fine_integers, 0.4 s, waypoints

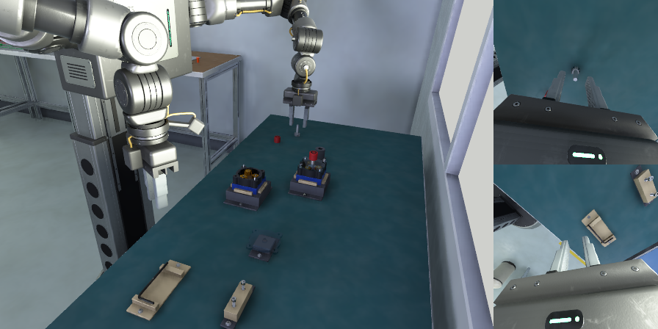R 440 -339 147, 0 0 -100, 92 -38 0, 26. L 427 393 52, 0 0 -100, 99 13 0, 39. Base. Camera 864 -739 515, -44 77 -47, 86 50 1
43963,-33871,14677,26104,17414,-4,2569,42669,39329,5181,-20675,-23603,4,3913,0,0,0

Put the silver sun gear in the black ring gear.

43949,-33886,14644,26100,17410,-6,2569,42599,39324,3470,-20695,-23634,-37,3182,0,0,-1
